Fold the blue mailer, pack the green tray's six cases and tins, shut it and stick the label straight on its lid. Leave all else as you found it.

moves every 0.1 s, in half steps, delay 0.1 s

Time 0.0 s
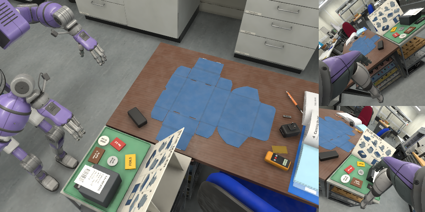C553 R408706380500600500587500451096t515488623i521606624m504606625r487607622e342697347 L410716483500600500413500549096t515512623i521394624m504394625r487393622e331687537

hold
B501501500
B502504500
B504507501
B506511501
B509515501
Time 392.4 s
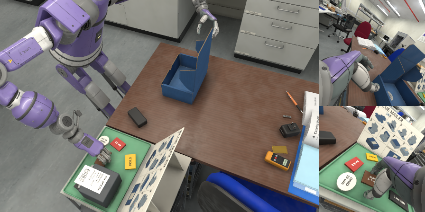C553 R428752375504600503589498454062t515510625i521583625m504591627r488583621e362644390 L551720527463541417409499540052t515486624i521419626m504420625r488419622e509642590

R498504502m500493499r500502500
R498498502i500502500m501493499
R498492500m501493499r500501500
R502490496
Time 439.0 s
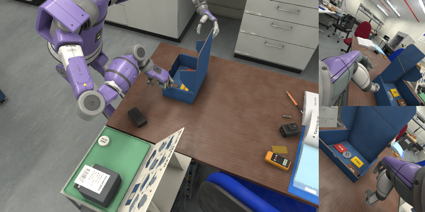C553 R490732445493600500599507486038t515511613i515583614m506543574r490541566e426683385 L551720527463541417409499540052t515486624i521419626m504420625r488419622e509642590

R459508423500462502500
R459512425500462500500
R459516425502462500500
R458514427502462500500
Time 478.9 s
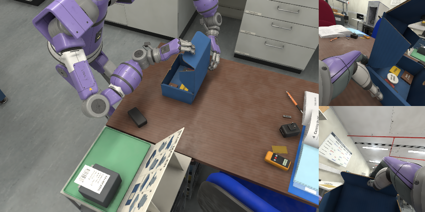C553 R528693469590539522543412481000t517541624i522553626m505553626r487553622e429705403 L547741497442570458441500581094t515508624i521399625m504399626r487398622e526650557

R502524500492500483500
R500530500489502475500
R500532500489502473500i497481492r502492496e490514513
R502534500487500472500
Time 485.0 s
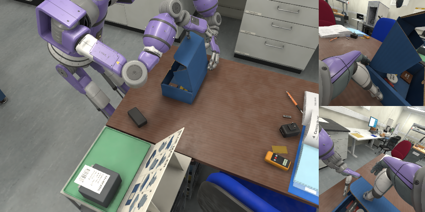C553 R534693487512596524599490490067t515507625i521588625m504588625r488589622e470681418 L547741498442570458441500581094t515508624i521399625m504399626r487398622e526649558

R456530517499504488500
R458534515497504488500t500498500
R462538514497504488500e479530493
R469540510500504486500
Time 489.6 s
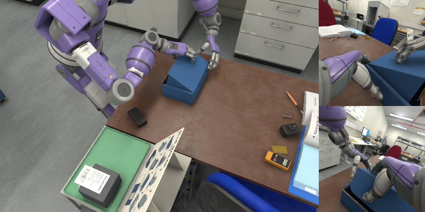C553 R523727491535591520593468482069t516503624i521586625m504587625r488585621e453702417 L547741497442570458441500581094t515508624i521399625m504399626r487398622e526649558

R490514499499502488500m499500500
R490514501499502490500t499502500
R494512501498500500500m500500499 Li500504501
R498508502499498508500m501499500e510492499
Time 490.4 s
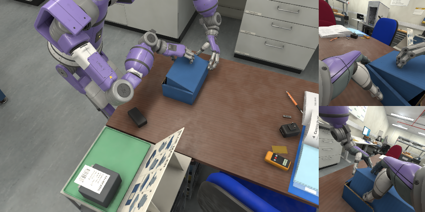C553 R521729491532593519594470484070t515504624i521587625m504589625r488586621e452702417 L547741497443570458441500581094t515508624i521399626m504399626r487398622e526649558

R496508504498496520500r499504501 Li501503500
R494506503498496520500m499498500
R493506505496496520500m499497501r500501500
R493506505496496518500m499496501
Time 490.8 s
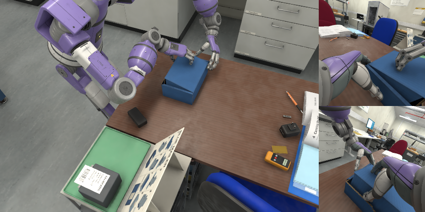C553 R519731492518597517598484487069t515505624i521588625m504591625r487589622e456700418 L547741498442570458441500581093t515508624i522401625m504399626r487398622e526649558

R496506504494496517500 Li500501500
R498506504494496517500m500495500 Li499500500
R500504504497498512500
Li500499501
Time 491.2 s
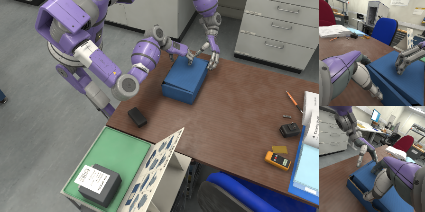C553 R519732492508599514599494490068t515505624i521588625m503589625r488589622e459698420 L547741498442570458441500581093t515508624i521401625m504399626r487398622e526649558

R498502502500500502500m501496500 Li500498500
hold
hold
R500502502500500504500 Li500496499
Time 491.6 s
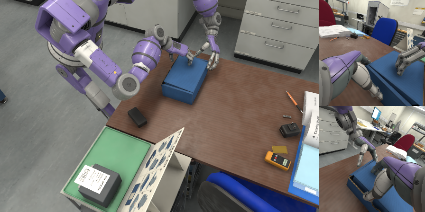C553 R518732492507599514599494490068t515505624i521588625m504587625r488589622e459698420 L547741498442570458441500581093t515508624i521402626m504399626r487398622e526649558

R498504502497498508500 Li500495498
R498504504495498511500 Li500496499
R498504502495498511500e515486508 Li500499500
R500504502495498511500m500499500
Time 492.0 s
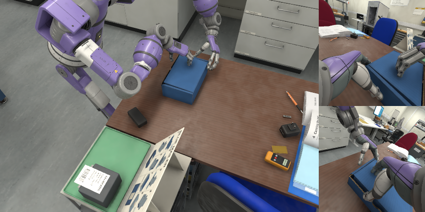C553 R518732493500599511600501491067t515505624i521588625m504587625r488589622e461696422 L547741498442570458441500581094t515508624i521399626m504399626r487398622e526649558

R498508502495500511500
R498508502495500509500
R498512500497500510500
R498512500497500508500m500499501
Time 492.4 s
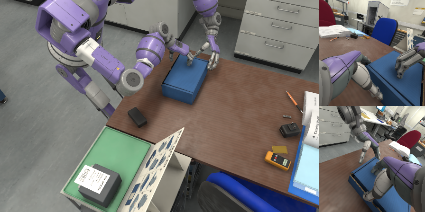C553 R518732493495600507599506491068t515505624i521588625m504587624r488589622e464695423 L547741498442570458441500581094t515508624i521399626m504399626r487398622e526649558

R498512500499500506500
Rm499499502
Rm499500502
hold
R498506500
R498498498m500500502
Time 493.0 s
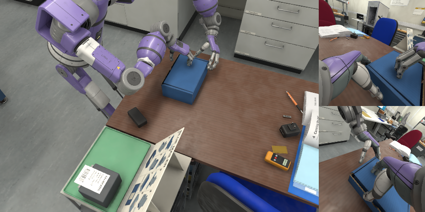C553 R518732493494600506599507491067t515505624i521588625m504587624r488589622e464694424 L546741498442570458441500581094t515508624i521399626m504399626r487398622e526649558

R498490500m500500502
R498482500
R496470498499502492500
R491462489498506480500m500500499
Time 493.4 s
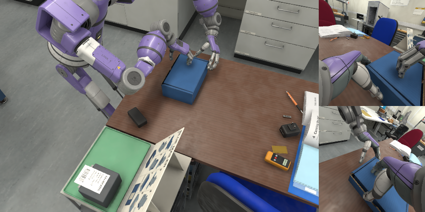C553 R517730493493600507599508491068t515505624i521588625m504588627r488589622e465693424 L547741498442570458441500581094t515508624i521399626m504399626r487398622e526649558

R477456473497510473500
R464452462497514471500e484494464
R471466470498510482500
R488486486499506492500
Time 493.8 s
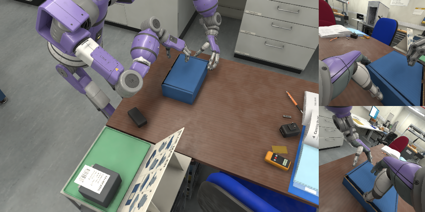C553 R514722488510599505598491485068t515505624i521588625m504588626r488589622e462693419 L547741498442570458441500581094t515508624i521399626m504399626r487398622e526649558

R500498498
hold
hold
Re486526512
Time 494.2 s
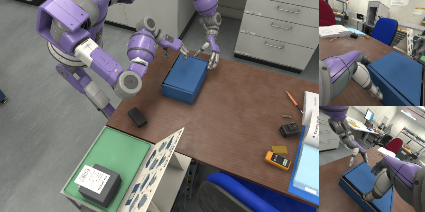C553 R512720487513599504598488482068t515505624i521588625m504588626r488589622e462693418 L547741498442570458441500581094t515508624i521399626m504399626r487398622e526649558

Re468556529
Re457572541
Re454574551
R500502500498500500500e453568557
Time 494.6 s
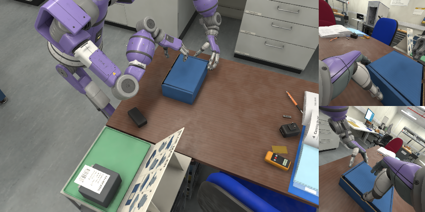C553 R512719487513599504598488483068t515505624i521588625m504588626r488589622e454706425 L547741498442570458441500581094t515508624i521399626m504399626r487398622e526649558

Re453562561
Re452556567
Re451550571
Re450544579
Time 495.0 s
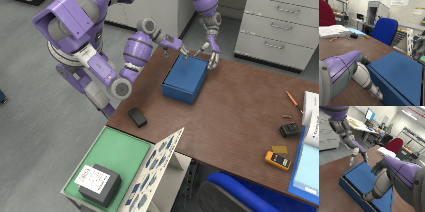C553 R512720487513599504598488483068t515505624i521588625m504588626r488589622e447715435 L547741498442570458441500581094t515508624i521399626m504399626r487398622e526649558

Re450538585
Re451528587
Re451520591
R499502492498500496500t500505500i500496500m500497500r500497500e454514569
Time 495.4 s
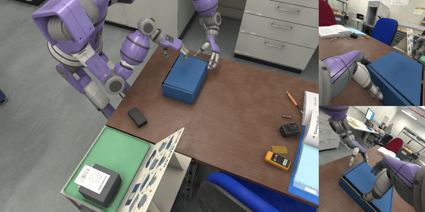C553 R512720487513599504598488483068t515505624i521588625m504588626r488589622e435724457 L547741498442570458441500581094t515508624i521399626m504399626r487398622e526649558

R497508453496500485500t500511500i500491500m500491500r500492500e456516479
R496512417493500473500t500513500i500488500m500488500r500489500e447516401
R492516396494500467500t500511500i500488500m500488499r500488500
R486516398494500467500t500507500i500496500m500498499r500493500
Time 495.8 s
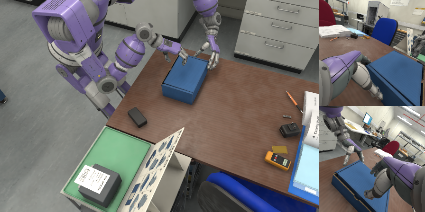C553 R512721478522597501596478483051t515514624i521580625m504580626r488582622e427726451 L547741498442570458441500581094t515508624i521399626m504399626r487398622e526649558

R477514401492502467500t500499500i500499500m500498500r500498500
R471512404492502465500t500502500i500498500m500498500r500497500e384484412
R463512405492502467500t500507499i500493499m500496500
R457512406491504471500t500501500i500498500m500498500
